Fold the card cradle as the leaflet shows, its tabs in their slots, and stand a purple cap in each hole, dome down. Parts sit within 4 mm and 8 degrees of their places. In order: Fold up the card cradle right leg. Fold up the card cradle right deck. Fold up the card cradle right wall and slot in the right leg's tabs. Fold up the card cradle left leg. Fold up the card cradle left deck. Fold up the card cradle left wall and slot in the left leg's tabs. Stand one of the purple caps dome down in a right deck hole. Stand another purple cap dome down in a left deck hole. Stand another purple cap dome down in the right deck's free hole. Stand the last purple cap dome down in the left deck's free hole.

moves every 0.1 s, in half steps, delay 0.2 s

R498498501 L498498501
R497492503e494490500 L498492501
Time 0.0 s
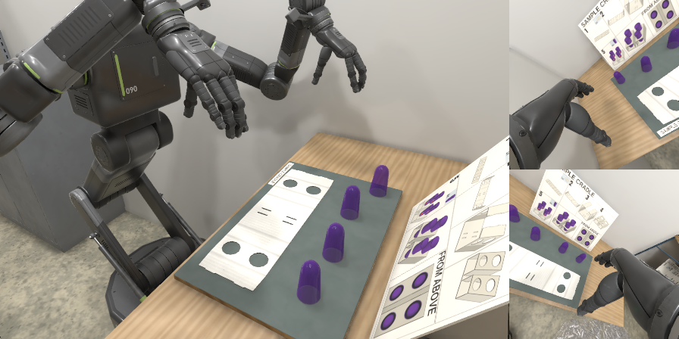C532 R481553382499600500580501440096t515488623i521606624m504606625r487607622l472604602e398548372 L553568465502600499421503562096t515512623i521394624m504394625r487393622l472396602e517583525

R497478503e490466501 L497476503e497480500
R497458503499500498500e484444503 L497458503499500498500e496462501
R497444503e487434506 L497444503e494450500
R497440503e490432506 L497442503e494444500
R498448501e492438506 L498448501e494446500
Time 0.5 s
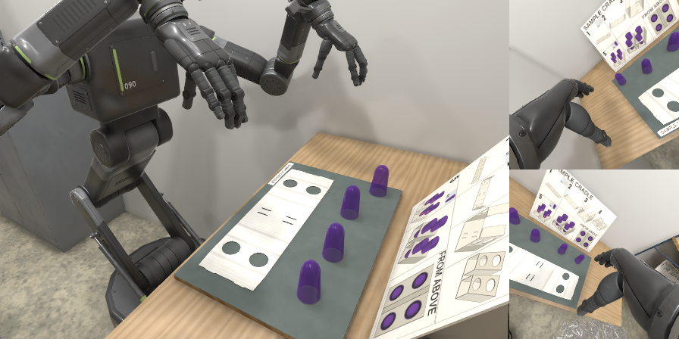C532 R480546382499600499580501440096t515488623i521606624m504606625r487607622l472604602e396539373 L553561465503600498421503562096t515512623i521394624m504394625r487393622l472396602e517576525

R500454500e493442504 L500454500e496450501
R500456500e493448504 L499458498e496454501
R500458500e495450504 L497458500e494456500
R498462501e494452502 L498464501e493460501
R498476501e493462501 L498476501e494472502
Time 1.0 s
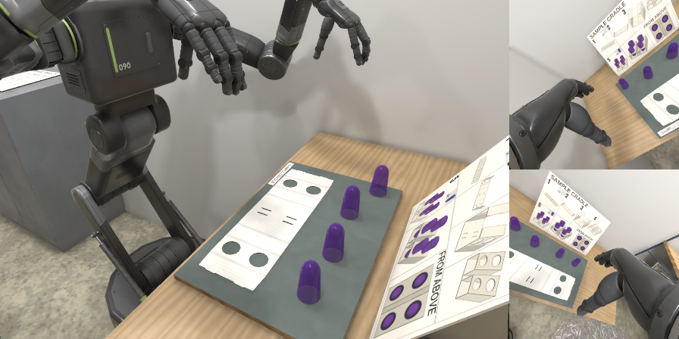C532 R481534382499600500580501440096t515488623i521606624m504606625r487607622l472604602e394524374 L553549465503600498421503562096t515512623i521394624m504394625r487393622l472396602e516563525

hold
hold
hold
R497496500500500500500 L500496503500500500500
hold
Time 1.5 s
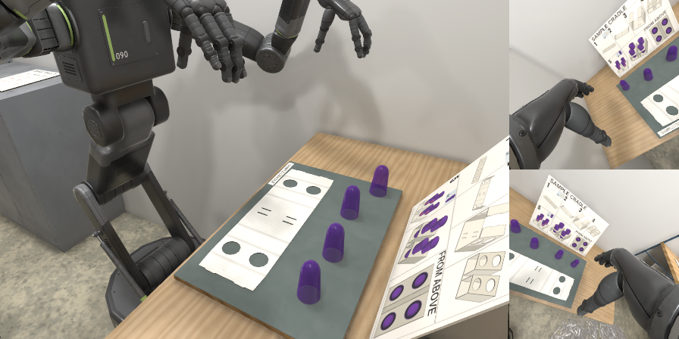C532 R481531382499600500580501440096t515488623i521606624m504606625r487607622l472604602e393519374 L553546465503600498421503562096t515512623i521394624m504394625r487393622l472396602e515560526

B500499500
B502493502
B507481506
B512467510
B516456513
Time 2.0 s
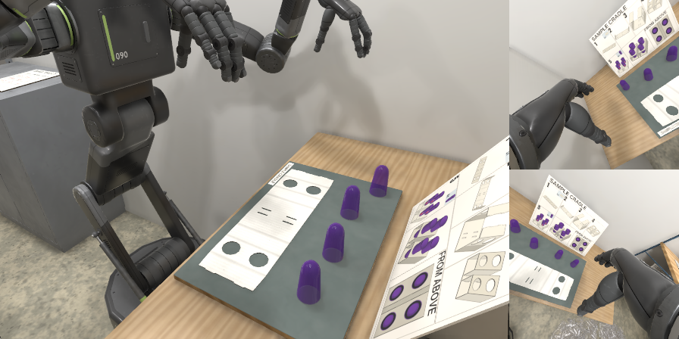C532 R481531381499600499580501440096t515488623i521606624m504606625r487607622l472604602e393519370 L553546464502600498421503561096t515512623i521394624m504394625r487393622l472396602e513560523

B519448515
L495496494 B521443517
R501496507 B521442517
B520446516
B517453514
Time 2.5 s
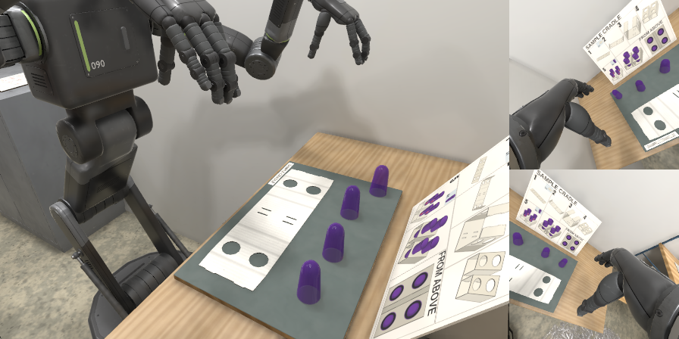C532 R478531356499600500583501445096t515488623i521606624m504606625r487607622l472604602e392519343 L546546443503600499418503557096t515512623i521394624m504394625r487393622l472396602e504560502

B513464511
B508476507
B504489503
hold
hold
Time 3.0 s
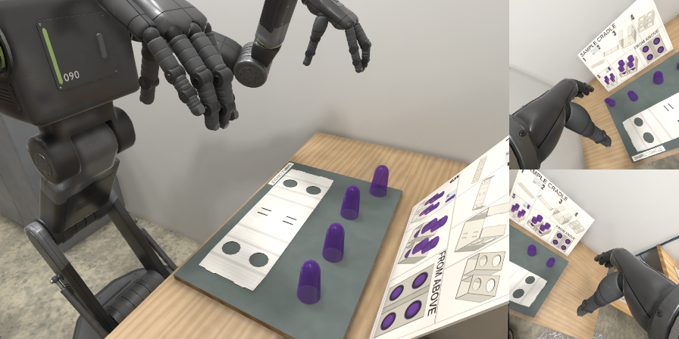C532 R478531341499600500585501448096t515488623i521606624m504606625r487607622l472604602e392519326 L542546431503600499416503554096t515512623i521394624m504394625r487393622l472396602e498560489

hold
hold
hold
hold
hold
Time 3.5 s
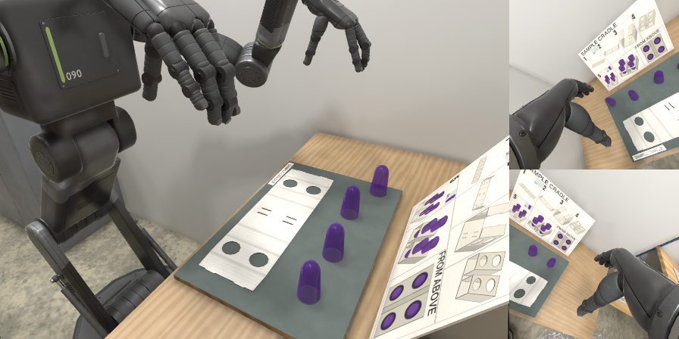C532 R478531343499600500585501448096t515488623i521606624m504606625r487607622l472604602e392519326 L543546432503600499416503554096t515512623i521394624m504394625r487393622l472396602e498560489

hold
hold
hold
hold
Li501500500r500508501l500501501
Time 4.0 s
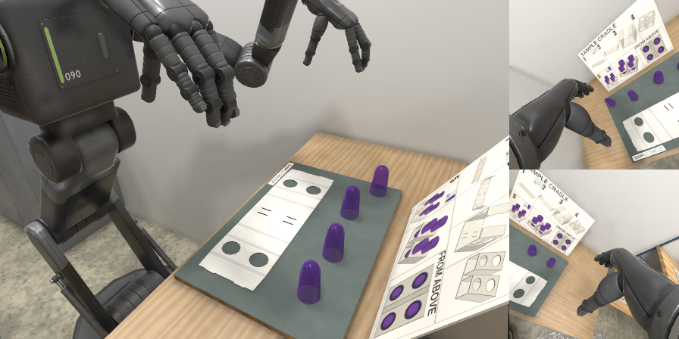C532 R478531343499600500585501448096t515488623i521606624m504606625r487607622l472604602e392519326 L542546432503600499416503554096t515512623i521394624m504394625r487393622l472396602e498560489

Li502500500m501500500r500538496l502520507
Lm502500500r502563471l505552498
Li502500500r502553450l507562471
Lr502526452l505540452
Lr501504474l502513464
Ll500500483
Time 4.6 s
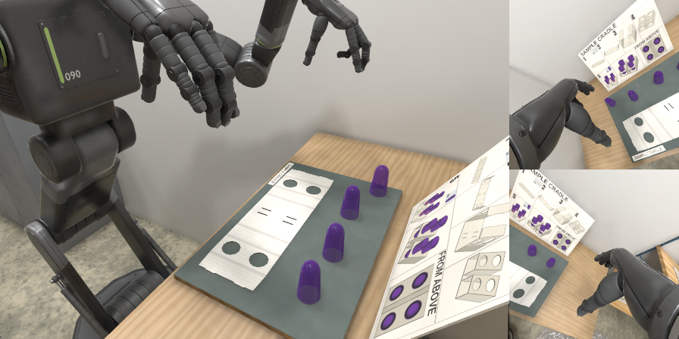C532 R478531343499600500585501448096t515488623i521606624m504606625r487607622l472604602e392519326 L542546432503600499416503554096t515512623i524395624m506394625r489459583l478458588e498560489

Lr500499497
Lr500500498l500499497
Ri501500500r500492501l500499501
Ri502500500m501500500r500462496l502480507
Rm502500500r502437471l505448498
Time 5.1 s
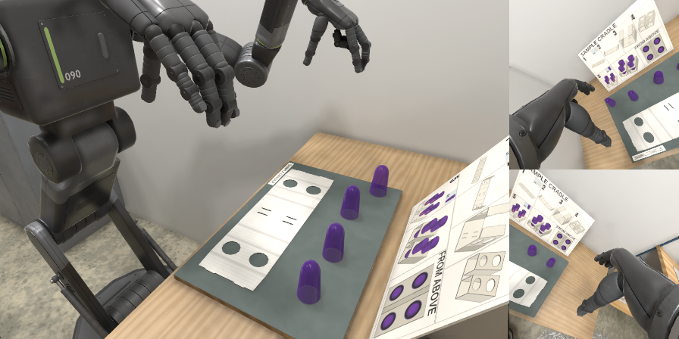C532 R478531343499600500585501448096t515488623i521606624m504606625r487605622l472604602e392519326 L542546432503600499416503554096t515512623i524395624m506394625r490460566l478461560e498560489

Ri502500500r502447450l507438471 Ll501500500
Rr502475452l505460452
Rl502487464
Rr501500492l500500483
Rr501500498
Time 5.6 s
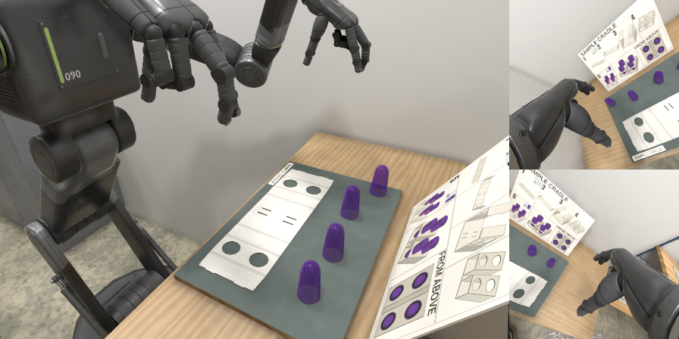C532 R478531343499600500585501448096t515488623i524605624m506606625r489540569l478538565e392519326 L542546432503600499416503554096t515512623i524395624m506394625r490460566l479461560e498560489

Rr500500498l500501497 L497498499
L494504487498498497500e498502501
L486512469494496495500e498508504
L475526447488494494500e496514508
Rl501500500 L462540427483492493500e494520512
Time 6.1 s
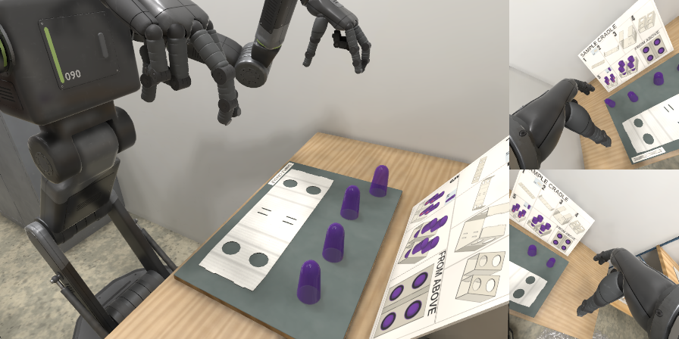C532 R478531343499600500585501448096t515488623i524605624m506606625r490540566l478539560e392519326 L542547429505600497415505553096t515512623i524395624m506394625r490460566l479461560e498561489

L443552411477494494500e491522516
L419570400473498499500e488526518
L395584397468504507500e488528521
L375592407468508517500e486528522
L359598422469510526500e485528525
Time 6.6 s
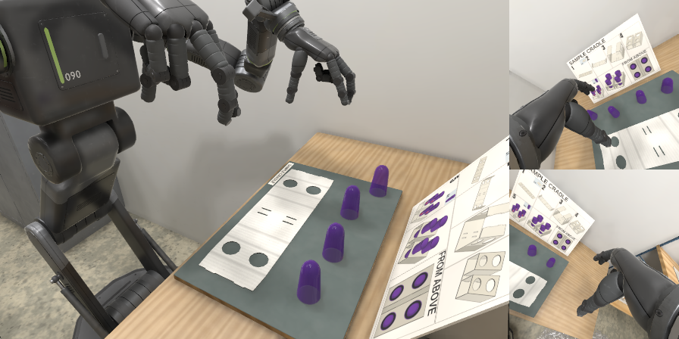C532 R478531343499600500585501448096t515488623i524605624m506606625r490540566l479539560e392519326 L526562406507597478414517547096t515512623i524395624m506394625r490460566l479461560e496566493

L355592442473510531500e484526523
L366580461477510533500e488522521
L388562478483508531500e491516518
L421540491490506524500e495510513
L457518498e497506507
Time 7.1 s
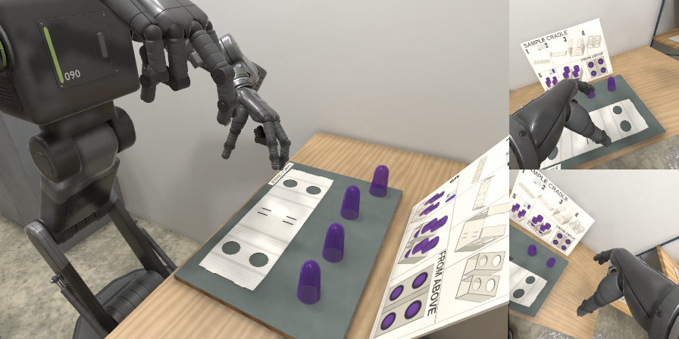C532 R478531342499600500585501448096t515488623i524605624m506606625r490540566l479539560e392519326 L492583391482589458414506551096t515512623i524395624m506394625r490460566l479461560e493572498

L484506501e499502503
L497500502498500501500
hold
hold
hold
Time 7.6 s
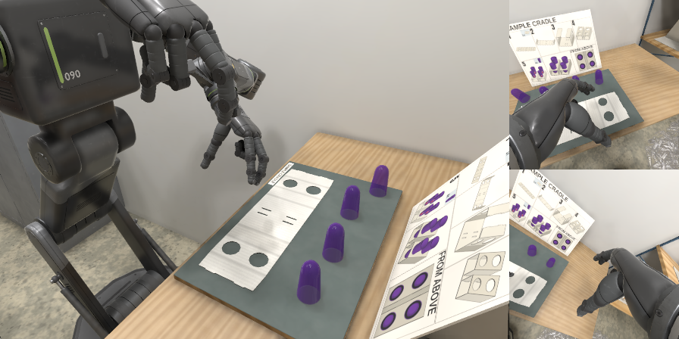C532 R478531342499600500585501448096t515488623i524605624m506606625r490540566l479539560e392519326 L487586390476587456415503552096t515512623i524395624m506394625r490460566l479461560e492573499

hold
L499496503
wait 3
R500518507515518504500 L489534488
R502538511531538506500 L479574473
R503550515538548510500 L472600463
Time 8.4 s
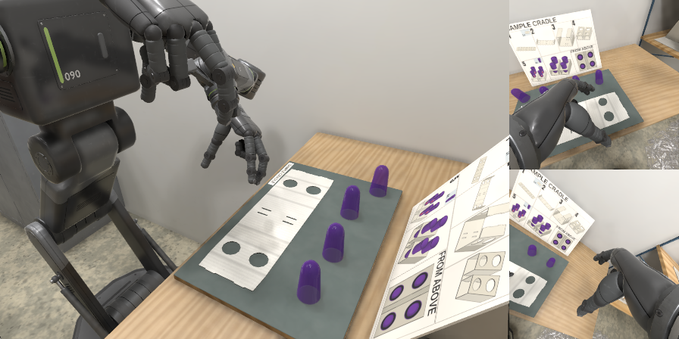C532 R478531343499600500585501447096t515488623i524605624m506606625r490540566l479539560e392520326 L487586390476587456415503552096t515512623i524395624m506394625r490460566l479461560e492574499

R502548513538550510500 L475596464500500500500
R501548516537548508500 L478584469e472534480
R499548516537550508500 L481570476
R498546518539548507500 L488540486
R498546518540548509500 L495514496
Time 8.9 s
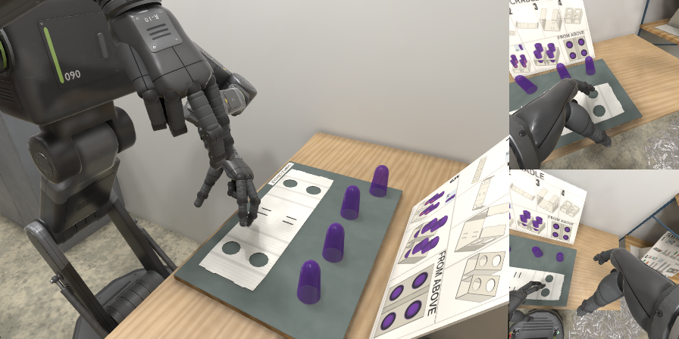C532 R480543346498594534556529422096t515488623i524605624m506606625r490540566l479539560e396526327 L481609382476587457415502553096t515512623i524395624m506394625r490460566l479461560e484584494

R498550518538548510500
R497552517538548510500
R497554517537548508500 L499498503
R498558518537550508500
R498564521537548508500
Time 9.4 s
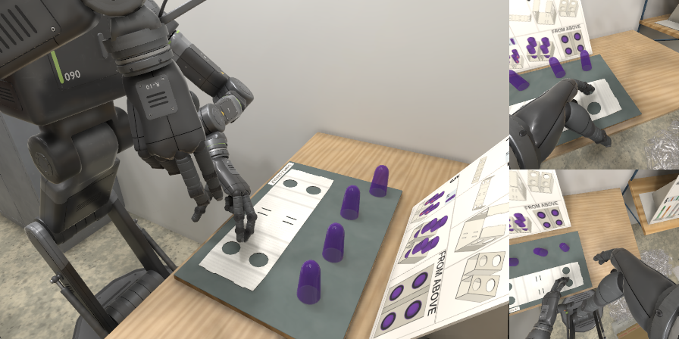C532 R480556350512578562518559422096t515488623i524605624m506606625r490540566l479539560e396535327 L480613380476587456415503553096t515512623i524395624m506394625r490460566l479461560e483585493

R498570521540548509500
R498584521540548509500
R498596521537546508500
R500610522526534506500
R504620519515522504500
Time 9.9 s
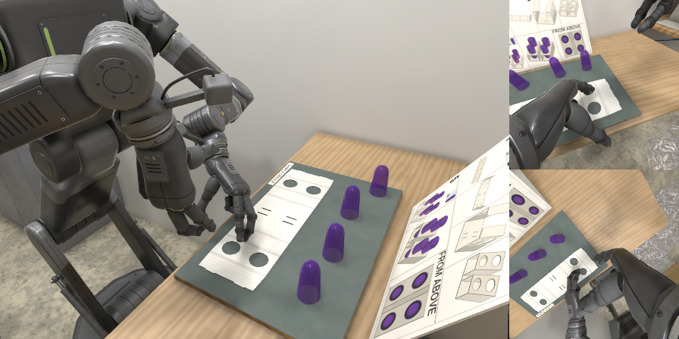C532 R481574354537556574483583446096t515488623i524605624m506606625r490540566l479539560e390549327 L480613380476587457415503552096t515512623i524395624m506394625r490460566l479461560e483585493

R507612517506510501500
R508594512
R505554507
R501520504
hold
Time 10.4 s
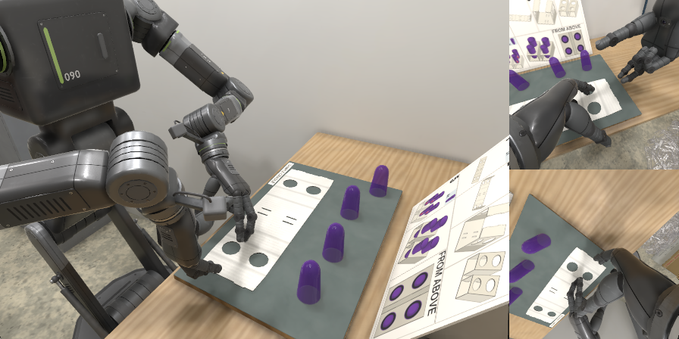C532 R482601357546549574474587458096t515488623i524605624m506606625r490540566l479539560e388561331 L480613380476587457415503552096t515512623i524395624m506394625r490460566l479461560e483585493

hold
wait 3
R499494503
hold
hold
hold
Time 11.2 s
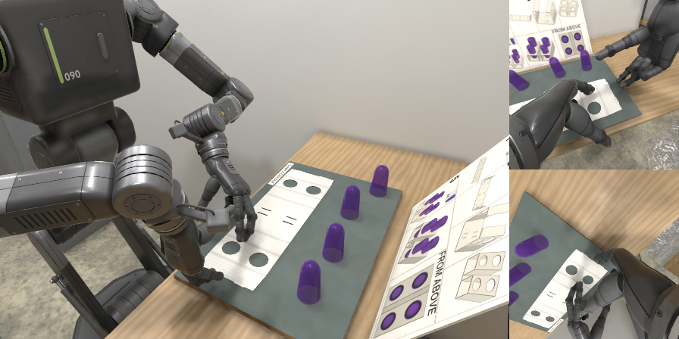C532 R482602357546549574475587458096t515488623i524605624m506606625r490540566l479539560e388561331 L480613380476587457415503552096t515512623i524395624m506394625r490460566l479461560e483585493

R499518506 L499520498
R500536510 L498540497
R502538513 L498544497
R506520515 L500528500
R508508519 L498516501
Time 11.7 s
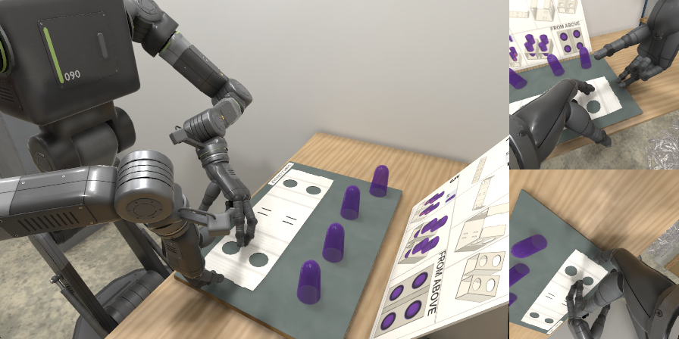C532 R482607358546549574475587458096t515488623i524605624m506606625r490540566l479539560e388563332 L480618380476587457415503553096t515512623i524395624m506394625r490460566l479461560e481587493

R509502520
R510500518
R507498514
R506496513
R505492511m501498501
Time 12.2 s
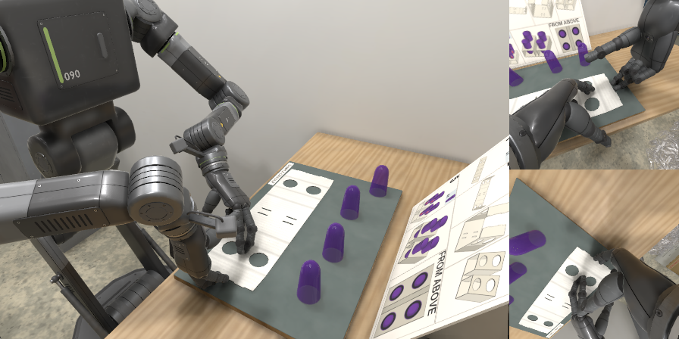C532 R484609362546550574474587457096t515488623i524605624m506608625r490540566l479539560e390564333 L480620379477587456415504552096t515512623i524395624m507393625r490460566l479461560e480588493

R504490509
R503486508m501495501 Lm498500501
R502484506
R501482504m500492502
Rm500492502 Lm498500501
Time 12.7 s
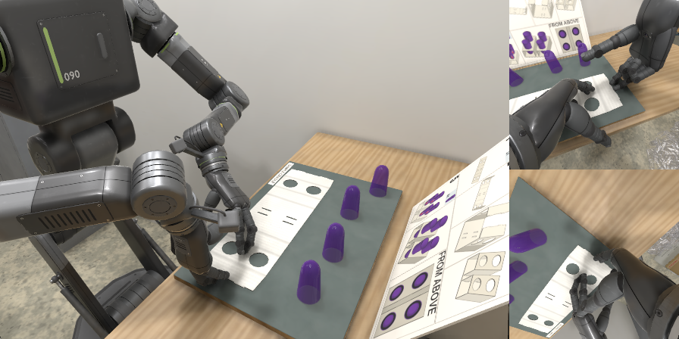C532 R484607362545551573474586457096t515488623i524605624m506611624r490540566l479539560e391563333 L480620379477587455415505552096t515512623i524395624m507393625r490460566l479461560e480588493

Rm500491502
hold
Rm500491502 Lm498501501
hold
Rm500491501 Lm497501502
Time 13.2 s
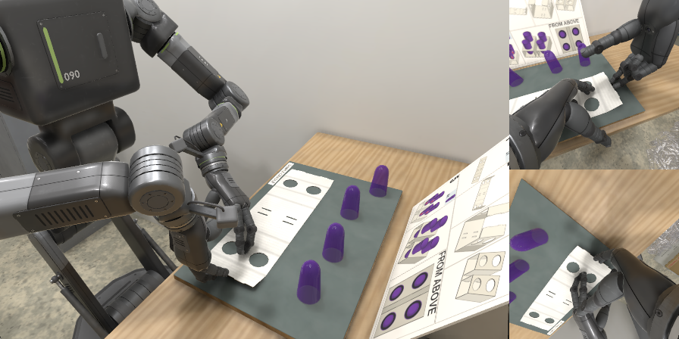C532 R484606362545550574474586457096t515488623i524605624m507609625r490540566l479539560e391563333 L480620379477587455415505552096t515512623i524395624m507393625r490460566l479461560e480588493

hold
hold
Rm499492501
Lm498500500
L499510503
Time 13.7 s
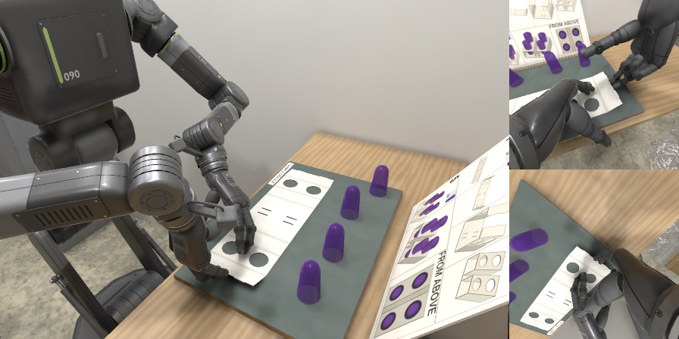C532 R484606362545551573474586457096t515488623i524605624m507606625r490540566l479539560e391563333 L480620379478587455415505552096t515512623i524395624m506394626r490460566l479461560e480588493

R507492510 L501514504
R508486512m500493502 L502516503
R509482516
R511480519 L501514504
R515482521m500494501
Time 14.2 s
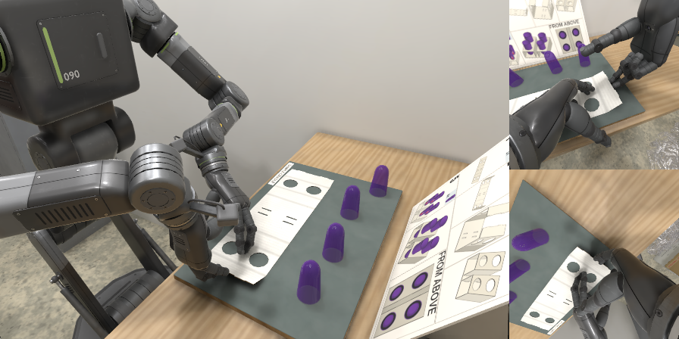C532 R485604363545551573474586456096t515488623i524605624m506606625r490540566l479539560e391562333 L480620379478587455415506552096t515512623i524395624m507395625r490460566l479461560e479589494

R517484525
R517486525m500498501
R515488521m500501501 Lm497499500
R505494507m500505499
R493500490m500506499 L502510503
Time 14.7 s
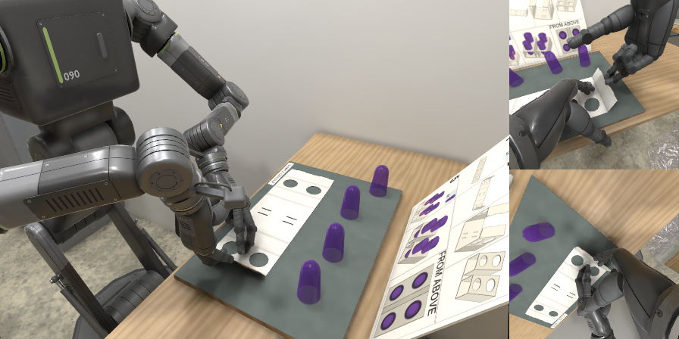C532 R487600367546550573474586457096t515488623i524607624m506600627r490540566l479539560e395561334 L480620379478586455415506552096t515512623i524395624m507394625r490460566l479461560e479589494

R486510476 L502498503m496499501
R483516473m500502499 L507482510
R483520475 L524466535e527472528
R486516483 L541454566m500501500
R490510492 L559466600m502501500
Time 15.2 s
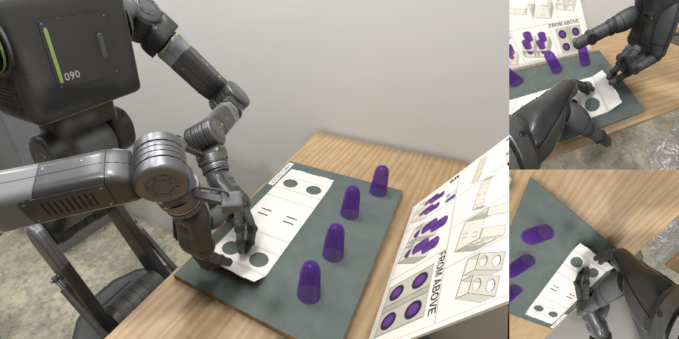C532 R485602363546549574474587458096t515488623i524606624m506606625r490540566l479539560e391562332 L481619380477587456415504552096t515512623i524395624m504393626r490460566l479461560e482586496

L574488621
R498498501500500500500 L588510634m502500500e513442635
L588524631e503436624
L562540591
L527550542
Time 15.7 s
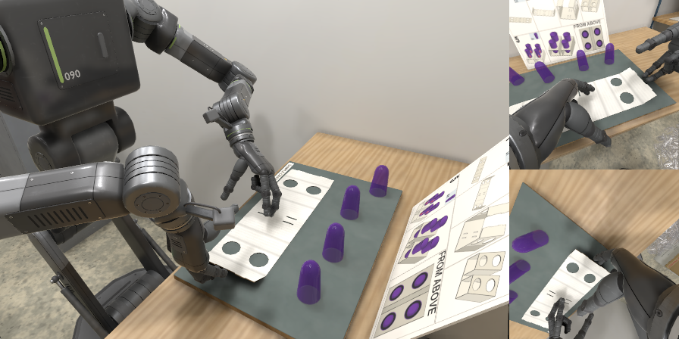C532 R484604361546549574475587458096t515488623i524606624m506606625r490540566l479539560e389562332 L499615407476587456415503552096t515512623i524395624m506394626r490460566l479461560e486574525

L501538509
L495522503503500501500
hold
hold
Lm496502501
